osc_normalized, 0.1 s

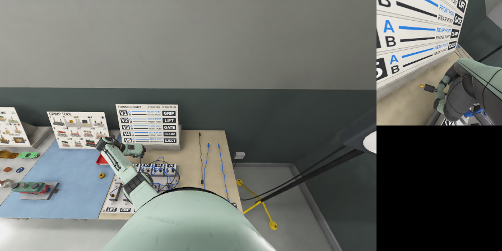R 549 344 79, 0 0 -100, 33 -95 0, 0, tips 21 48 127, 25 60 130, 8 54 75, -14 52 67. Base. Head 0 49. Camera 108 0 903, 66 0 -75, 0 -100 0

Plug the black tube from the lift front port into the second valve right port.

[0.000, 0.000, 0.000, 0.000, 0.000, 0.000, 1.00, 0.000, 0.000, 0.000, 0.000, 0.000, 0.000, 0.000, 0.000, 0.000, 0.000, 0.000, 0.000, 0.000, 0.000, 0.000, 0.000, 0.000]
